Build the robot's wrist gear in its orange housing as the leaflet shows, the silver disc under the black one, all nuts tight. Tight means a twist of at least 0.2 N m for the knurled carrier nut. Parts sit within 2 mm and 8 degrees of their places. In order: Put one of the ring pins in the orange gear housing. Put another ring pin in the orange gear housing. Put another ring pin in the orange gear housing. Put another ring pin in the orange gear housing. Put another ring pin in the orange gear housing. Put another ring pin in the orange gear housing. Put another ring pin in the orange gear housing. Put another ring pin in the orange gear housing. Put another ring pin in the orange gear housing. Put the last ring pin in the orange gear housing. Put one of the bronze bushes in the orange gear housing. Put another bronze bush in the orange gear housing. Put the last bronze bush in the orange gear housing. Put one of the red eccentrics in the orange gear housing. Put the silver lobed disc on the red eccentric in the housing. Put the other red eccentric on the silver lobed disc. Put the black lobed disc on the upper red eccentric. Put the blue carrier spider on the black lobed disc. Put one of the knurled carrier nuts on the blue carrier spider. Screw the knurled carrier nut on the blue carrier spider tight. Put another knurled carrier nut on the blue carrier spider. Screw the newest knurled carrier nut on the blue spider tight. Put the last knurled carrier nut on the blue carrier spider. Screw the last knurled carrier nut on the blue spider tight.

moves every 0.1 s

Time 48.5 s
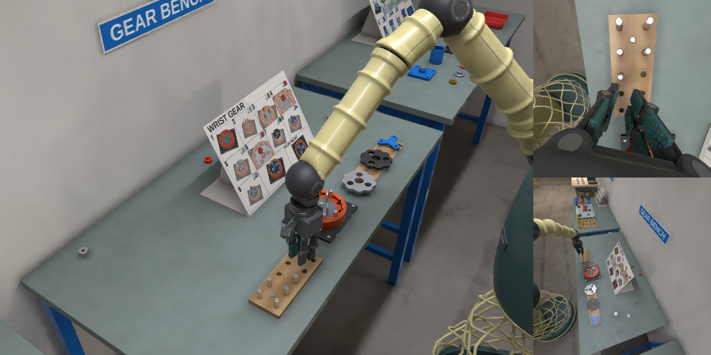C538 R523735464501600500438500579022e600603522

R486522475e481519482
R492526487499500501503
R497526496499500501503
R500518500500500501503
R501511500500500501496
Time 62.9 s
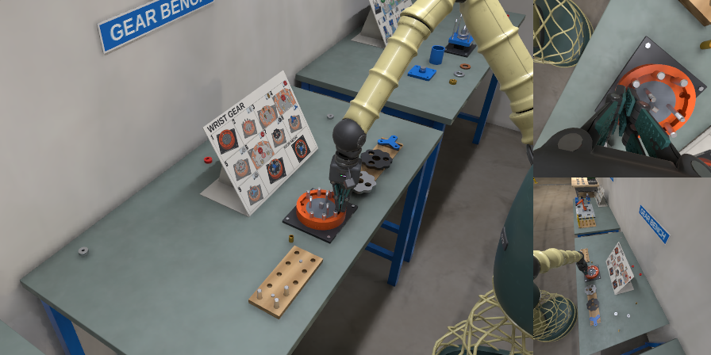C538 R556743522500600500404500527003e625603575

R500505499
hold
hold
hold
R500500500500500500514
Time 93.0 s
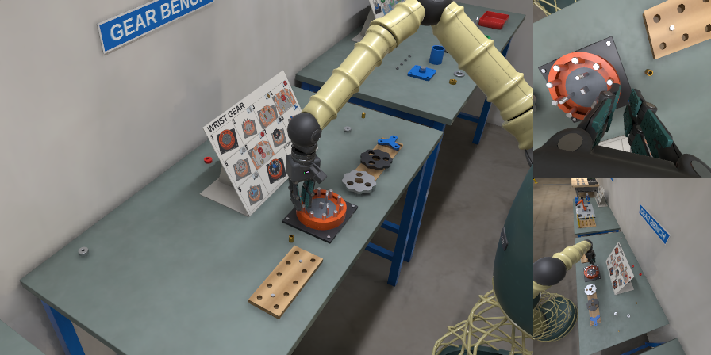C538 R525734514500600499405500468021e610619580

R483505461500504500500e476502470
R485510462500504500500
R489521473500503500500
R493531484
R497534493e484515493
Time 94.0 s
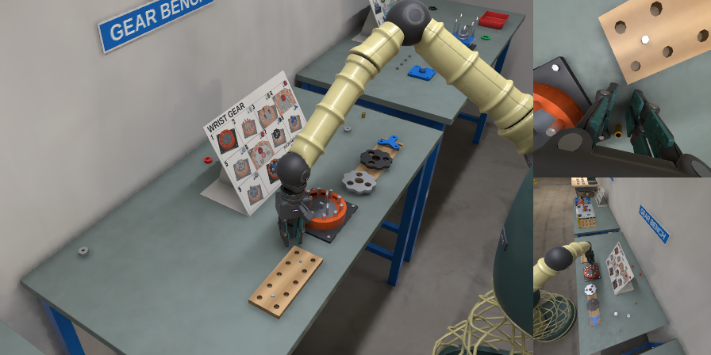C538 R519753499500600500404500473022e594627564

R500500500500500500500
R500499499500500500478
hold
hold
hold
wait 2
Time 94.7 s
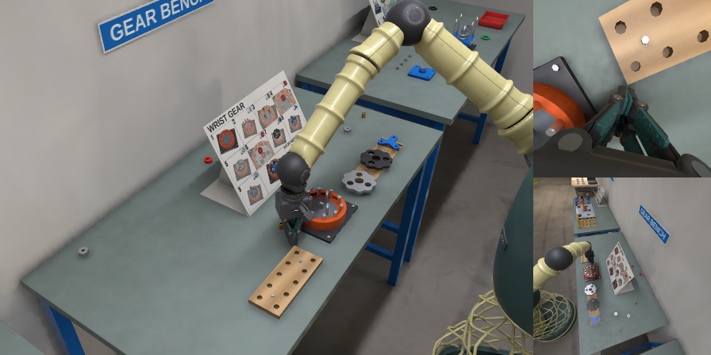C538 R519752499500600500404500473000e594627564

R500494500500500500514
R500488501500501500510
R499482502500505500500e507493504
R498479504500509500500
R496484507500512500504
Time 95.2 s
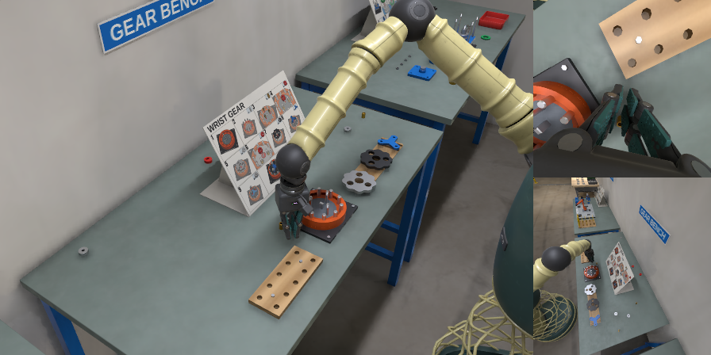C538 R519745500500600500402500480010e597624566

R496492508500515500506
R496497507500516500500
R496498508500515500500
R496498508500515500500
R496499508500516500504
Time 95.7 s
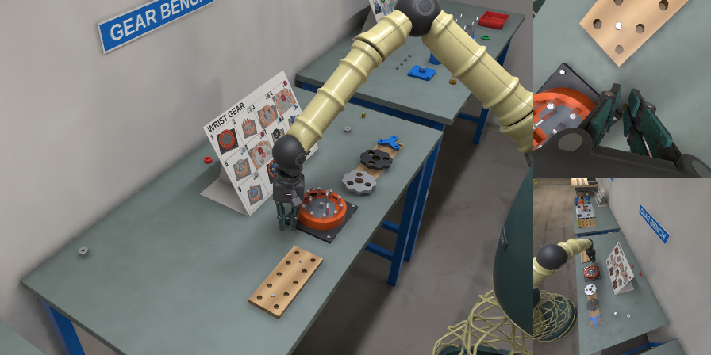C538 R516743505500600500400500509016e599620564

R496499508500516500500e501497498
R496499508500515500500
R496499509500515500503
R496499508501516500505
R495500508501516500500
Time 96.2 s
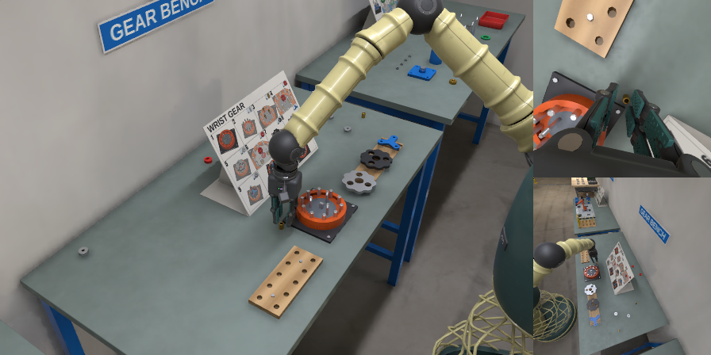C538 R514743509500600500408500538025e599618562

R495502508500515500500
R497505507500512500500
R498508505500509500500
R499509502500505500500
R499508500500501500504e496506501
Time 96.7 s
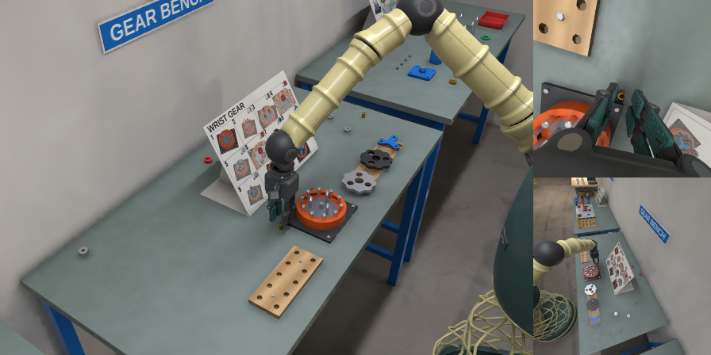C538 R512746512500600500417500556025e598618560

hold
R500501500500500500497
hold
hold
hold
hold
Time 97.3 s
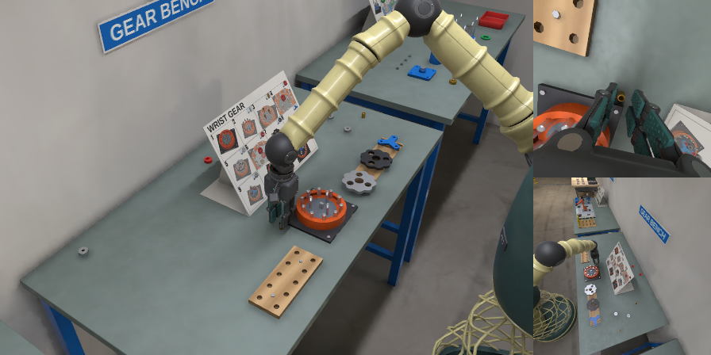C538 R512747513500600500417500556026e598619560

R501503499
R501507499
R501509499500500500503
R500508499500500500503
R500507500500500500496
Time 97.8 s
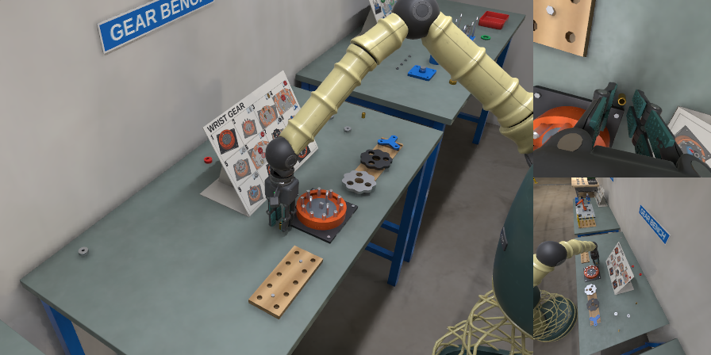C538 R513750512500600500417500556029e596620559

R501505500
R501503500
hold
hold
R500500500500500500495
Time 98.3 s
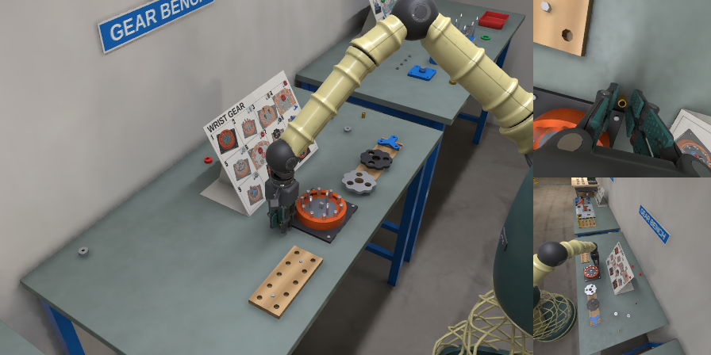C538 R513752512500600500417500556024e596621559

hold
hold
hold
R500500499500500500495
hold
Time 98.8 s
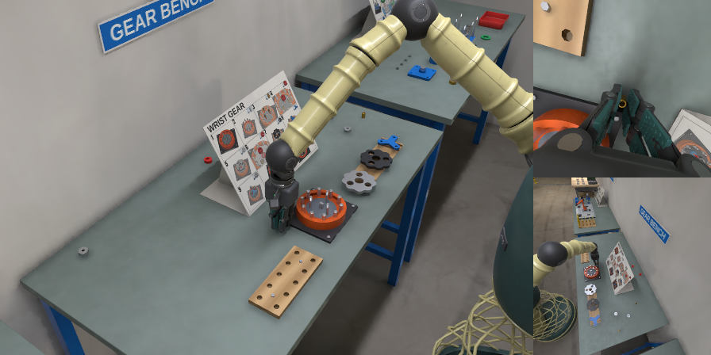C538 R513752512500600500417500556014e596621559

hold
hold
R500499500500500500496
hold
hold
hold
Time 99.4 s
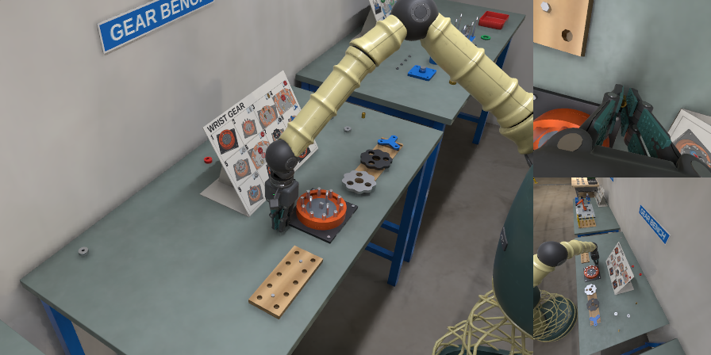C538 R513752512500600500417500556009e596621559

R500500500500500500497
hold
hold
hold
hold
hold
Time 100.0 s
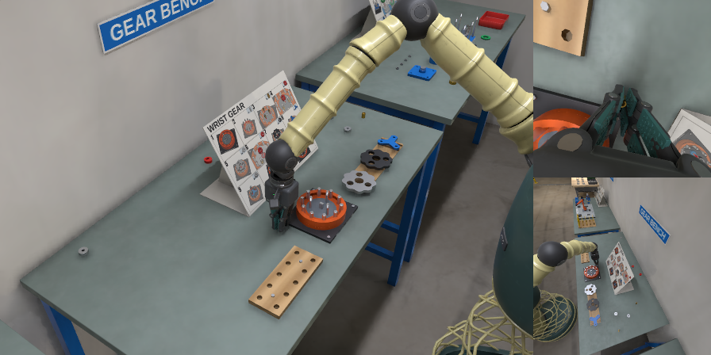C538 R513752512500600500417500556008e596621559

R500494500
R501487500
R501475499
R501465499e514486504
R502460501500502500500
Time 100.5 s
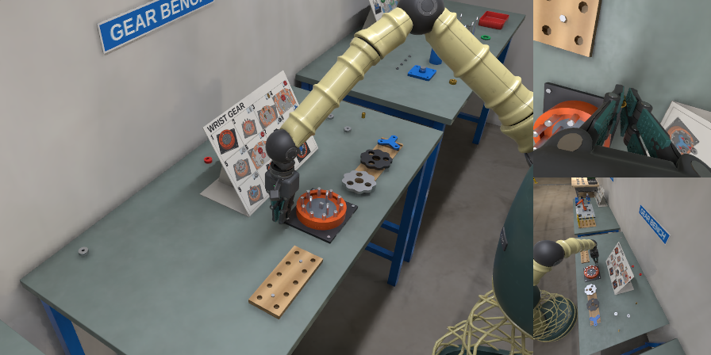C538 R513742512500600500417500556007e600616560

R506462505500505500500
R512471509500510500500
R518482512500514500500
R521491513501516500500e519484504
R521495513500517499500
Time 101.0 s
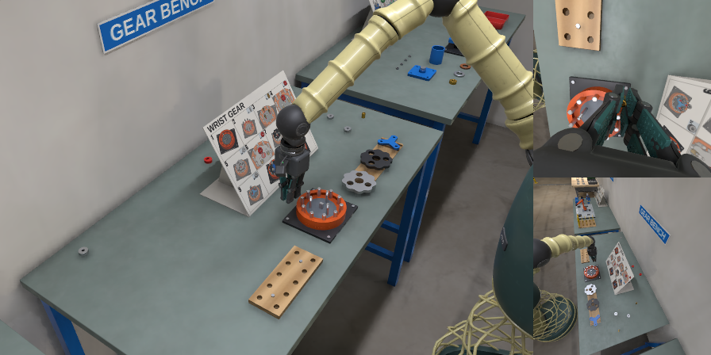C538 R520729517499600500430499571007e611606562

R521496514500516499500
R521496514500516500500
R522497513500516500500
R520499512500516499500
R515506510500512499500
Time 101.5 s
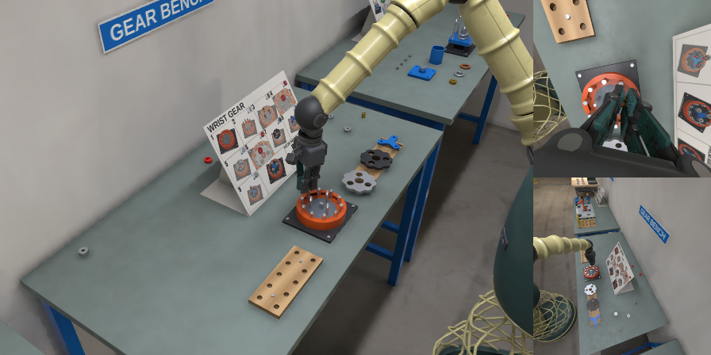C538 R532727525499600499455500589007e621598563

R510513507501508499500
R505513503
R501509500500501500500
R500504499
hold
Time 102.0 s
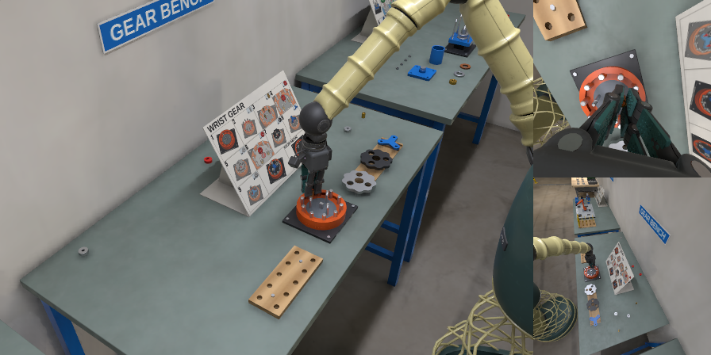C538 R534733526500600500462500593007e620598561

R500500500
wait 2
R500501499
R500503499
R500504499
R500505500
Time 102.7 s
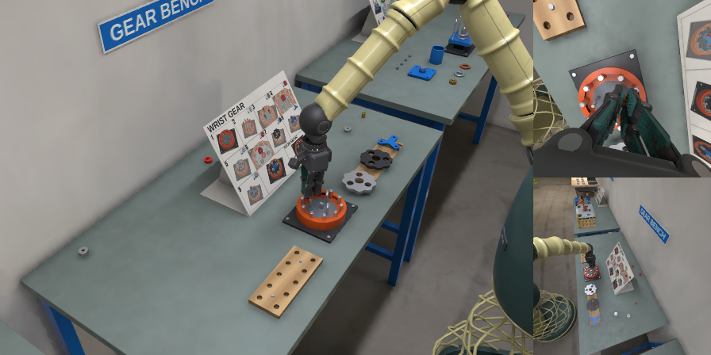C538 R534734526500600500462500592007e620599561

R500506500
R500499499
R500496500
hold
hold
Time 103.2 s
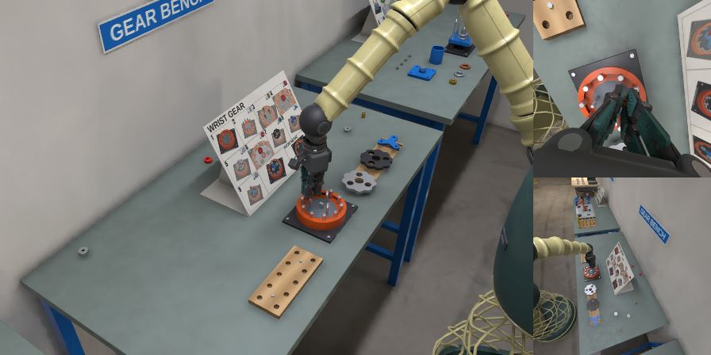C538 R534734526500600500462500592007e619599561

hold
hold
hold
hold
R501501499
hold
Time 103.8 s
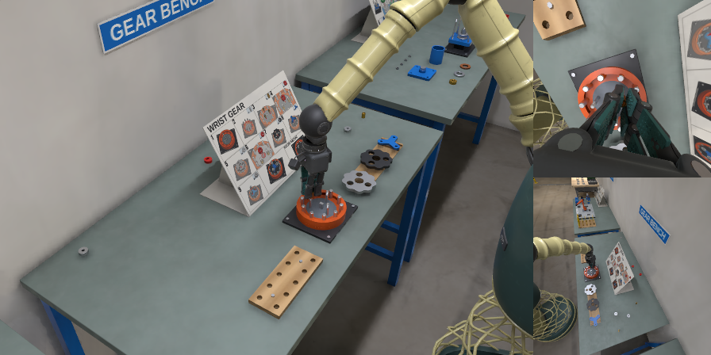C538 R534734526500600500462500592007e619599561

R500502500
R500503500
R500504500
R500505500
R500505499
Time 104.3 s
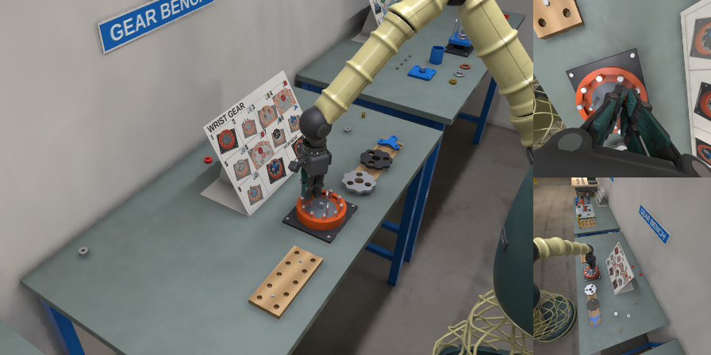C538 R534737526500600500462500592007e618599561

R500505499
R500505500
R500506500
R500506500
hold
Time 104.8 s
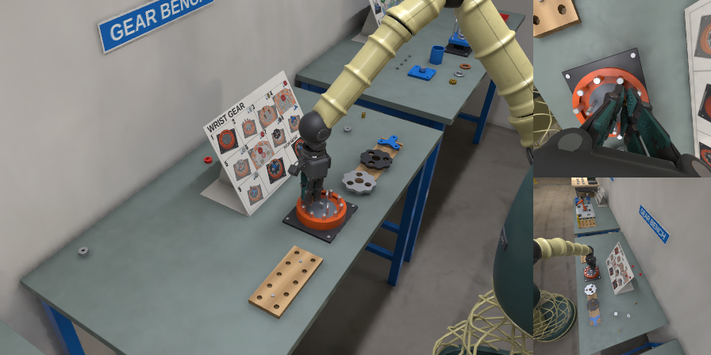C538 R534740526500600500462500592007e617601560

hold
hold
R500500499500500500513
hold
hold
hold
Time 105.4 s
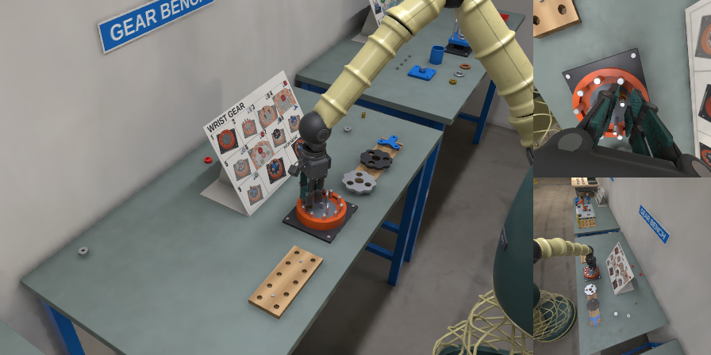C538 R534739526500600500462500592021e616601560

hold
R500500500
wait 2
R500493500
R501485500
R502472503500501500500
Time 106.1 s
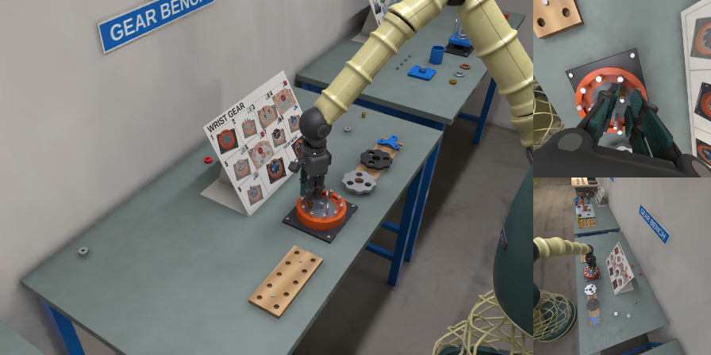C538 R535735527500600500462500593021e618599561

R504465508500502500500
R510473522500505500500e526490515
R515486537500508500504
R519497544500509500500
R520502544500510500500
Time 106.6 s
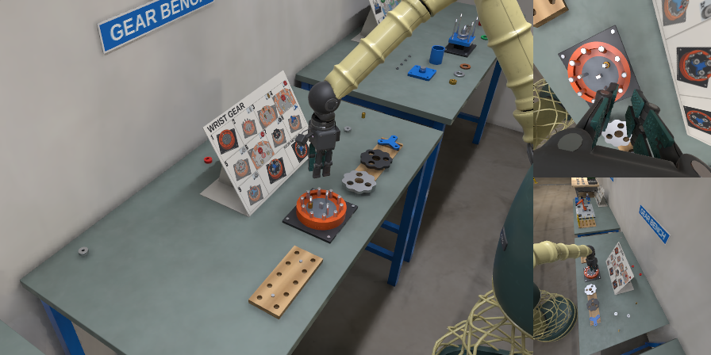C538 R542726543499600499474500597025e632594568

R520503543501510499500e521499520
R519503544501510499500
R519503545500510500500
R520503544500509500500
R520501543501509500500
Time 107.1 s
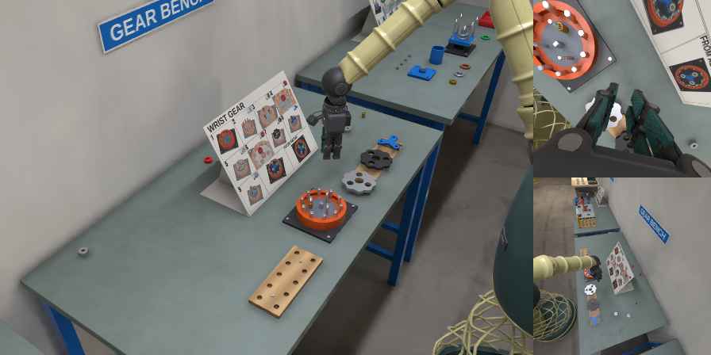C538 R553727567499600499492501600025e645594579

R519502544501510499500e520501515
R519503544501510499500
R519504545501510500500
R519503544501510500500e519503514
R519502543501509500504
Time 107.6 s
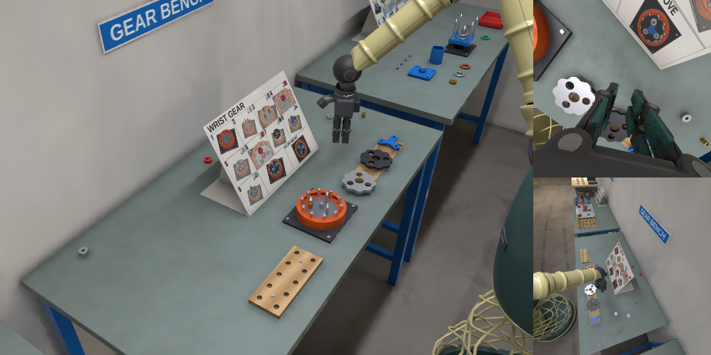C538 R564729592500600500511500599025e656596588

R519502543501509500500
R519502544501510499500
R520502544500510499500e517506514
R520502544500510500500
R521503544501510500500e516506512
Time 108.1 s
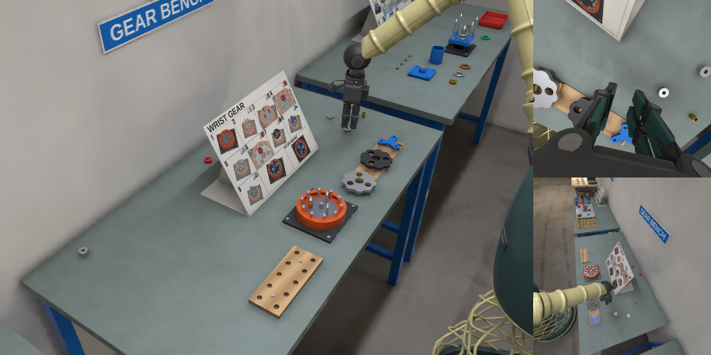C538 R575731616500600499529501596029e667598596

R519503544501509500500
R518502543501509499500
R519502544501510499500e511507510
R519502543501510500500
R519502544501510500500
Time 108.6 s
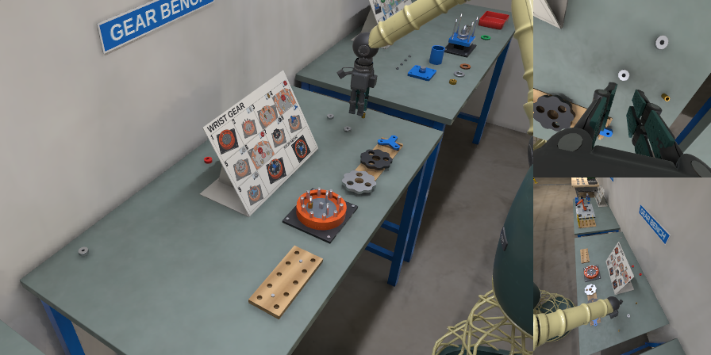C538 R585732640500600500546501589029e674603603

R519501544501509500500e510509512
R519503543501509500504
R519507542500509500500
R517513537500509499500e503515513
R510520524501506499500
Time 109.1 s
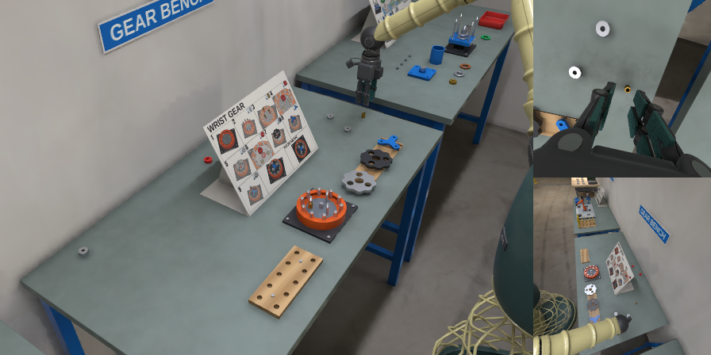C538 R595737663500600499561501580033e679610610

R504525509
R500520501
R500512498
R500504498501500500503
R500500498500500500503
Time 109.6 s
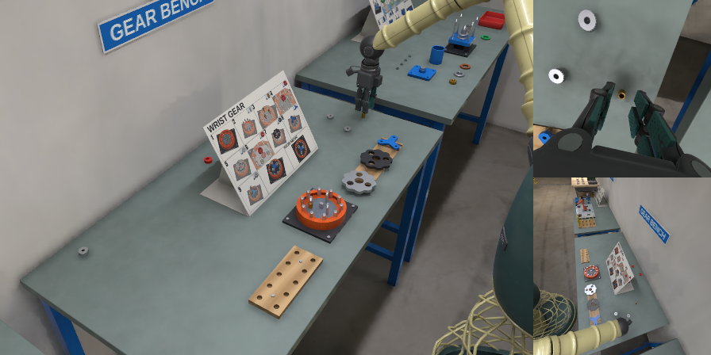C538 R596745664500600500561500579036e676613613

R500499499500500500495
hold
hold
hold
hold
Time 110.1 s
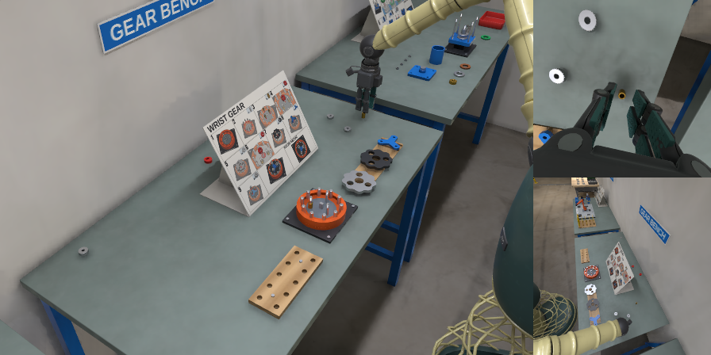C538 R596745664500600500561500579030e676613613

hold
R499506499500500500496
R499511499
R500513499
R500511499
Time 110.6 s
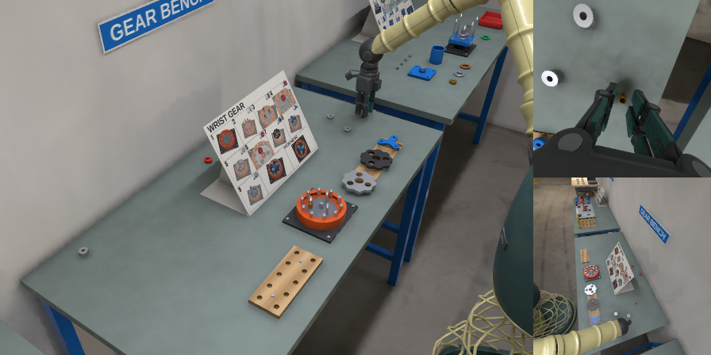C538 R596750664501600500561500579026e674615614

R500507499e501505505
R500505499
hold
hold
R500500499500500500492
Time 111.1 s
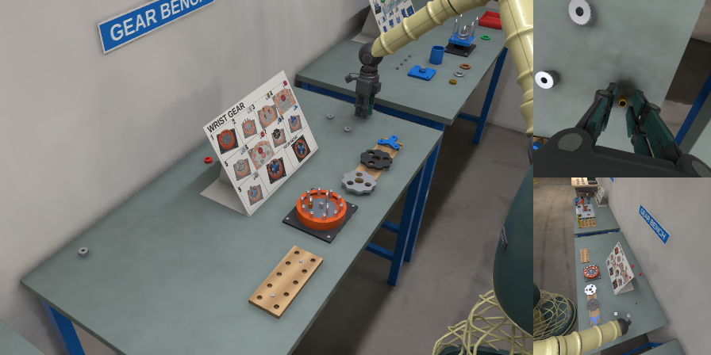C538 R595752664500600500561500579026e674617615

hold
hold
R500499500
R500499500500500500495
hold
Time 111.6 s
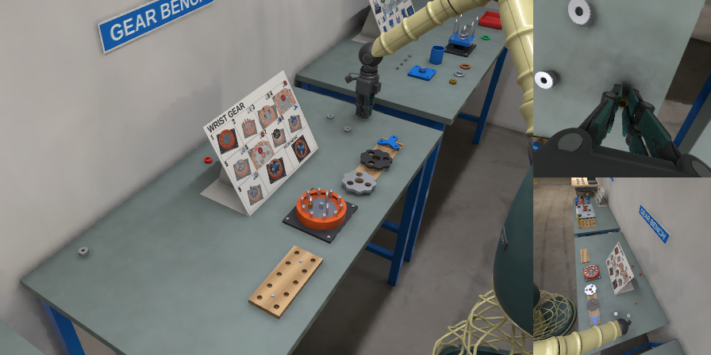C538 R595752664500600500561500579013e674617615

hold
R500499499500500500496
hold
R500499499501500500497
hold
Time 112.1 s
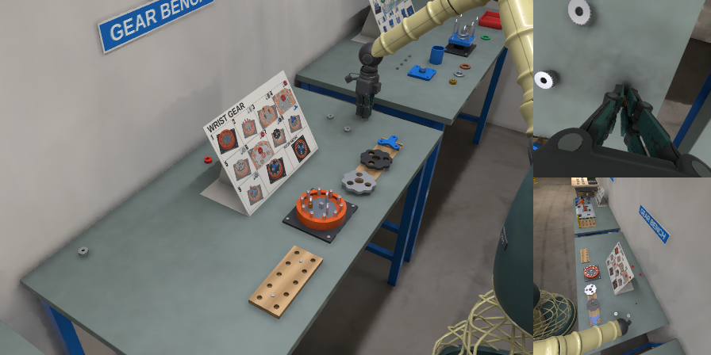C538 R595752664500600500561499579008e674617615

hold
hold
hold
hold
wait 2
R500493499
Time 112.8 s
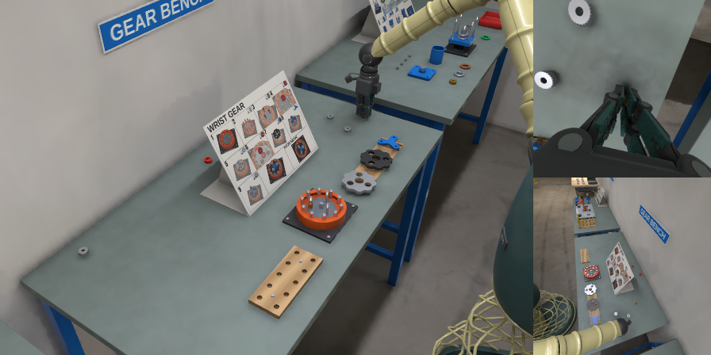C538 R595752664500600500561499579007e674617615

R500485499
R500473498
R500463498
R498458494
R496461488499499500500e505479481
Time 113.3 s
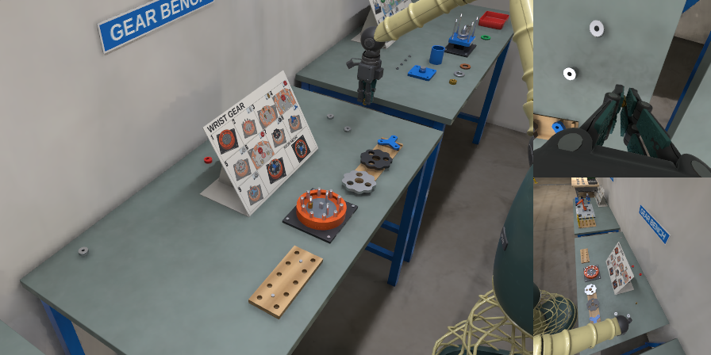C538 R595735662500600501561500579007e678609609

R492473476499497500500e494477477
R488486465500496500500
R485494460500495500500
R485497459500495500500
R485498459500496500500e491490486
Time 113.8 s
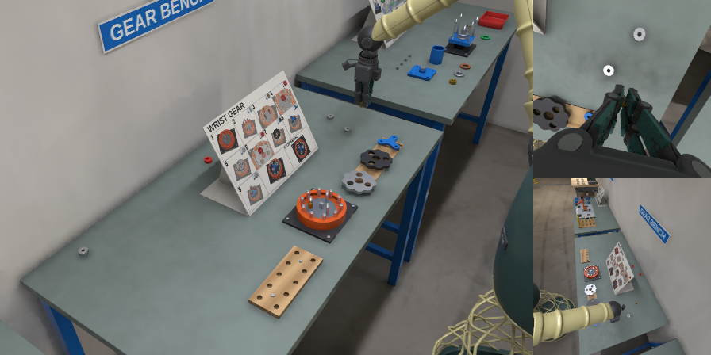C538 R588729643500600501554499584007e673599598

R484498458500495500500
R485498458499495500500
R485498458499495500500
R485498459499496500500e490492487
R485498459500496500500
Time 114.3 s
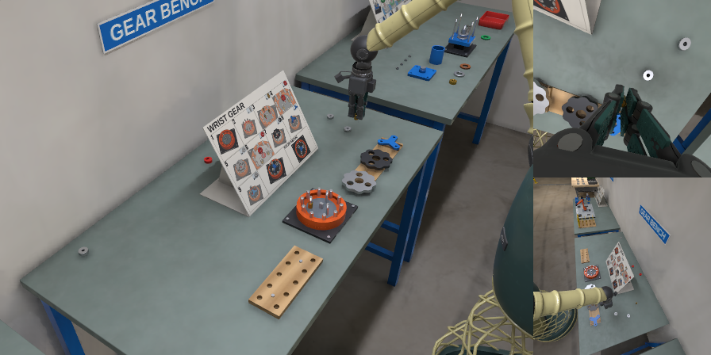C538 R579728620500600500547500588007e667594590

R485499458500495500500
R485499458499495500500e489494487
R485499458499495500500
R485499459500495501500
R485499458500495501500e487495486
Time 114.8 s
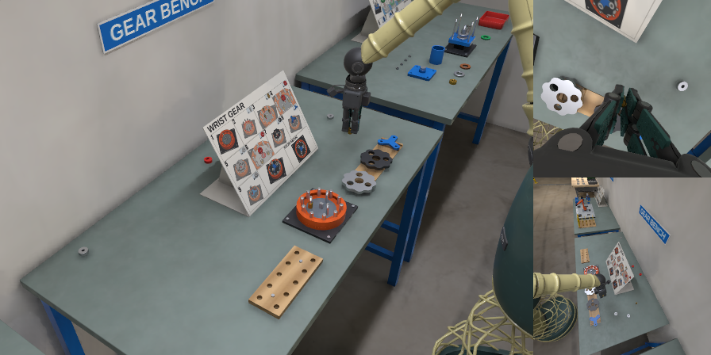C538 R571728598500600501538499592007e659589580

R485498457499496500500
R485498459499496500500
R484498459499495500500
R485498459500495500500
R486499459500495500500e486498485
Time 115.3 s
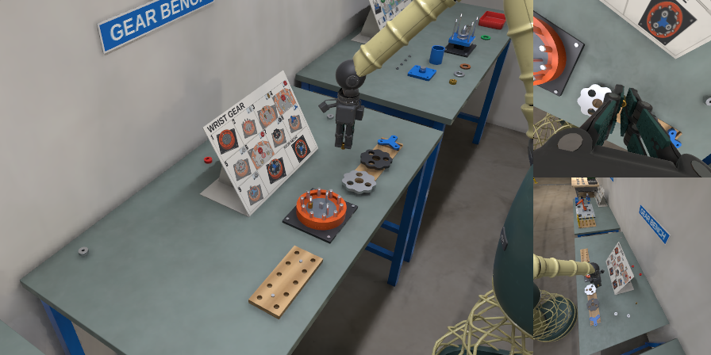C538 R563727575500600501530499595007e650586570

R486499459499495500500
R486498460499496501500e489501493
R486498459499496501500
R486498459499495500500
R485498458500495500500
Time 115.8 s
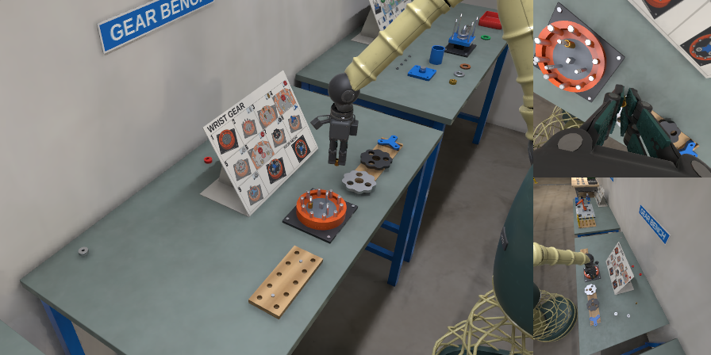C538 R555727553500600501521499598007e642586563

R484498458500495500500e484500483
R485499458499495500500
R486501461499496500500
R489508471499497501500
R493514482499498501500
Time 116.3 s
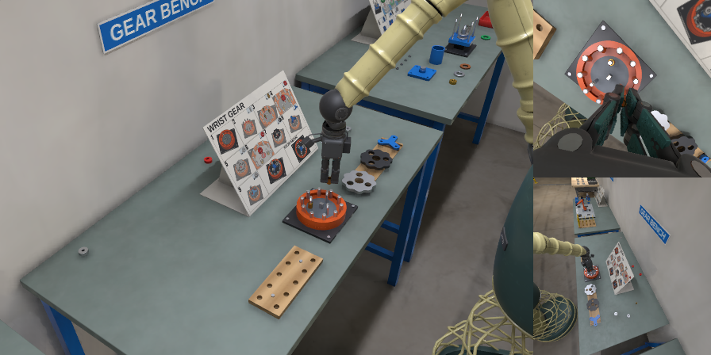C538 R547729533500600500514500599007e632587552

R497514493
R498510499
R500505500500500500500
hold
hold
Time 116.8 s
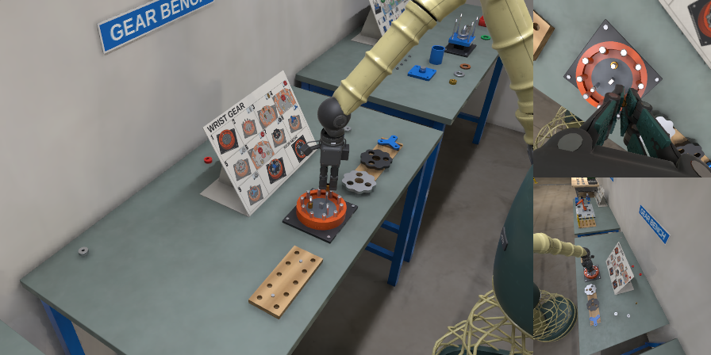C538 R547732532500600500514500599007e628588551

hold
hold
R500500499
R500501500
R500503501
R500503501
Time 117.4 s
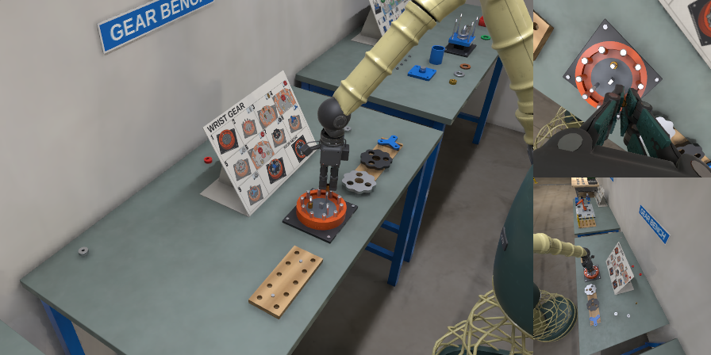C538 R547733532500600500514500599007e628589551

R500502500
R500501499
R500502500
R500503500
R500503500
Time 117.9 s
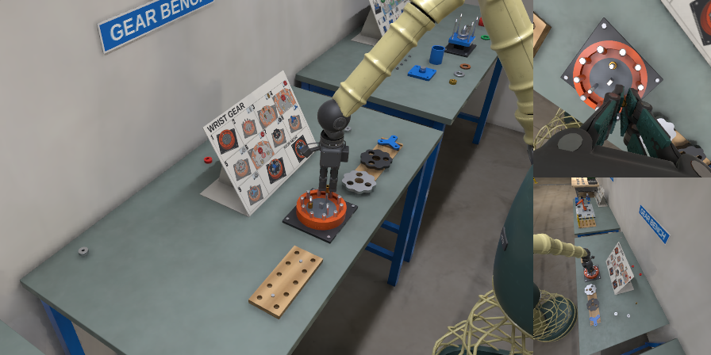C538 R547734533500600500514500599007e627589551

R500504500
R500505500
R500505500
R500505500
R501505499
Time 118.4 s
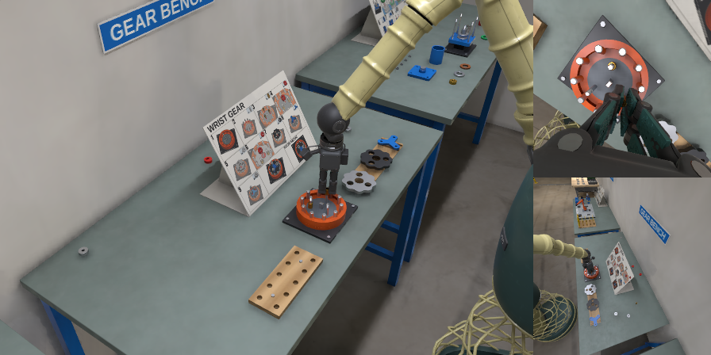C538 R547737533500600500514500599007e625590551

R500505500
R500504500
R500504500
hold
hold
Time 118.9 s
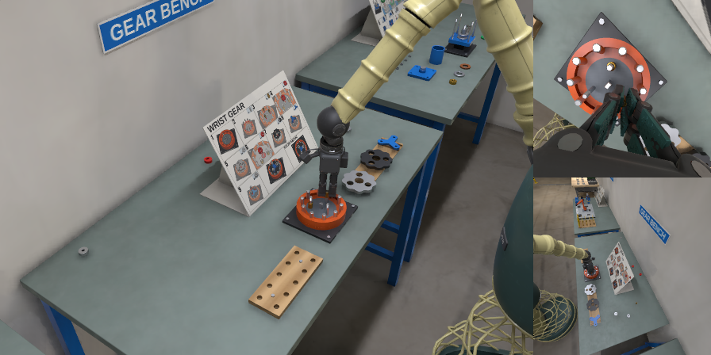C538 R547739533500600500514500599007e624591550

hold
R500500499500500500513
hold
hold
hold
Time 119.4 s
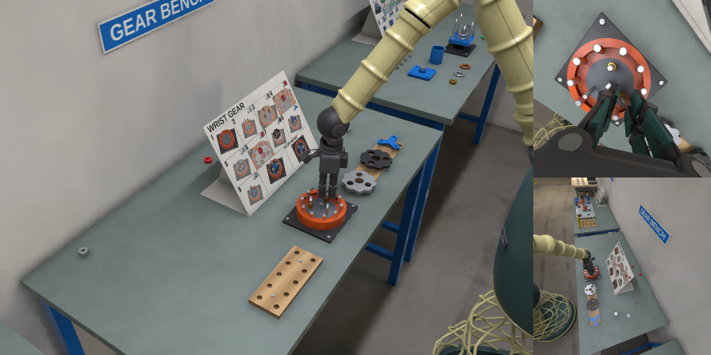C538 R547739532500600500514500599020e624591550

hold
hold
R501493500
R501485501
R501473504e520491507
R502465509
